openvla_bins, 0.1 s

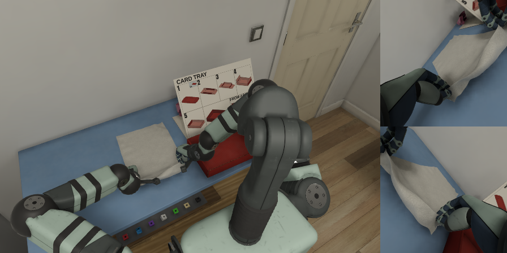R -34 147 1057, -11 67 73, -57 -65 51, 0, tips 14 39 102, 19 48 105, 3 47 104, -11 43 102. L -208 214 990, 3 62 78, 36 72 -59, 0, tips 14 -37 103, 18 -47 106, 4 -45 104, -11 -41 102. Base. Camera 911, 0 -71 -71

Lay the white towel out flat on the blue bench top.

132 136 127 126 132 126 0 128 128 128 128 128 128 128 128 128 128 128 128 131 135 127 124 127 128 0 128 128 128 128 128 128 128 128 128 128 128 128 128 128 128
